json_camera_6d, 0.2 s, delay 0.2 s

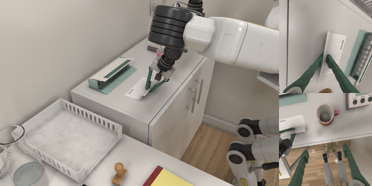R 238 -232 1125, 0 80 60, 52 -51 68, 124. L 50 -24 1127, -37 61 70, -79 -60 11, 4. Camera 1469, 0 -80 -60
{"right": {"position": [0.238, -0.232, 1.125], "rotation": [-0.852, -0.314, 0.418, 0.523, -0.509, 0.684], "gripper": 0.124}, "left": {"position": [0.050, -0.024, 1.127], "rotation": [-0.488, 0.517, -0.704, -0.791, -0.603, 0.106], "gripper": 0.004}}

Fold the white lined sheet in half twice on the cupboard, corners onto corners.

{"right": {"position": [0.238, -0.232, 1.125], "rotation": [-0.852, -0.314, 0.418, 0.523, -0.509, 0.684], "gripper": 0.124}, "left": {"position": [0.058, -0.023, 1.122], "rotation": [-0.487, 0.514, -0.706, -0.859, -0.427, 0.282], "gripper": 0.034}}
